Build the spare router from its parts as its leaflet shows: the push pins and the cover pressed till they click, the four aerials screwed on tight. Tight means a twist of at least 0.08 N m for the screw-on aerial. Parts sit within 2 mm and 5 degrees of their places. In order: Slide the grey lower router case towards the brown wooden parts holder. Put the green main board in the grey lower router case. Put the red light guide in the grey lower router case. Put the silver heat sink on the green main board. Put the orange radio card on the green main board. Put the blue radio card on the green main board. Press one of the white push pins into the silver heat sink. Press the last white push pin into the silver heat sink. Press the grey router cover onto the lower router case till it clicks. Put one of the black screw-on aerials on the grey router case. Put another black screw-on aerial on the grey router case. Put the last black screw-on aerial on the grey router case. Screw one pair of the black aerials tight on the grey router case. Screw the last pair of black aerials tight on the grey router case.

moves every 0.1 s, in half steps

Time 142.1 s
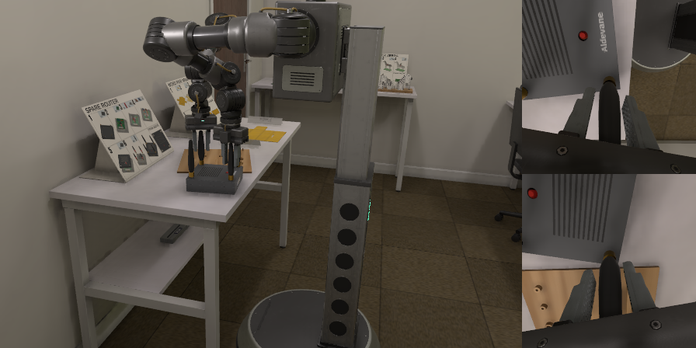C520 R449622650500600500406500465033e463516697 L479622611500600500593500463034e432520589

R500500500500382500500 L502500499500382500500
R500500500500384500500e499490494 L500500500500384500500e501498502
R500498500500384500500e500496500 L500500500500384500500
R501500502500384500500e500502504 L498500501500384500500
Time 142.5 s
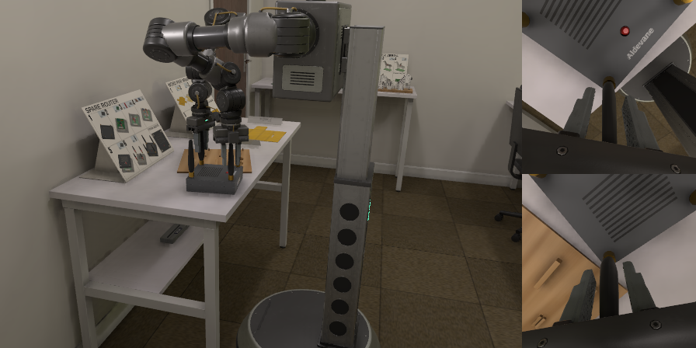C520 R449621650500600500458500409033e462512695 L479622611500600500592500539034e432520589

R501500502500382500500e499500503 L501500502500382500500
R500500500500384500500e499502503 L500498500500384500500
R499500498500384500500e498502501 L502498499500384500500
R499500498500384500500e499498498 L502500499500384500500
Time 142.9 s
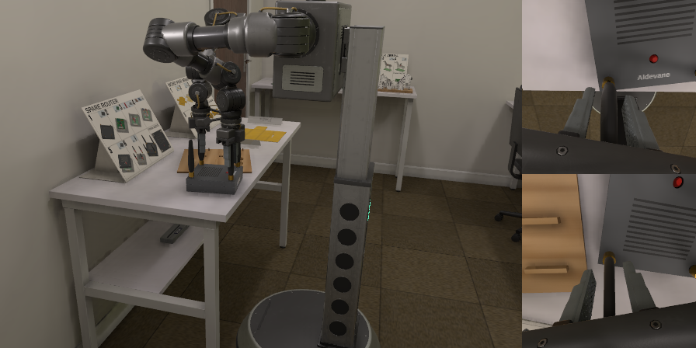C520 R449622650500600500536500407033e462513696 L479621611500600500536500593034e432521589

R500498500500384500500e498498501 L500500500500384500500
R500500500500384500500e498500501 L500500500500384500500
R501500502500384500500e499500503 L500500500500384500500
R500500500500384500500e498500501 L500500500499382498500
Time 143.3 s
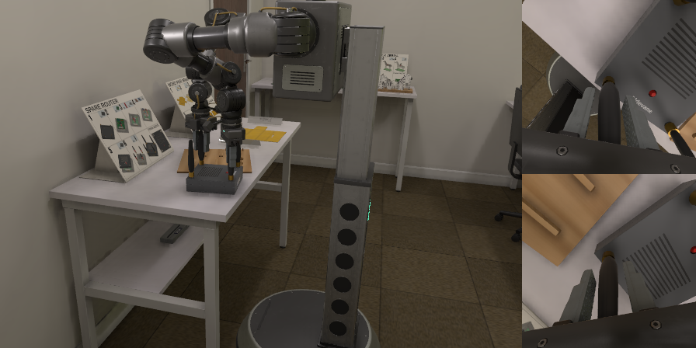C520 R449622650500600500591500459033e462513695 L479622611500600500460500592034e432521589

R500498500500384500500e499500503 L500500500499384498500
R500500500500382500500e498498501 L500500500500382500500
R500500500500382500500e498498501 L500500500500384500500
R500500500500382500500e500500500 L500498500500382500500
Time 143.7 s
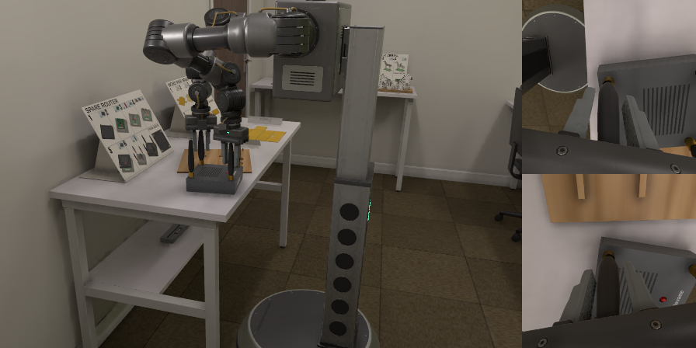C520 R449621650500600500593500536033e462512695 L479621611500600500407500536034e432522588

R502500499500384500500 L500500500500384500500
R500500500500384500500 L502500499500384500500
R500500500500406500466 L502500499500406500466
R502500499500450500500 L502500499500448500500
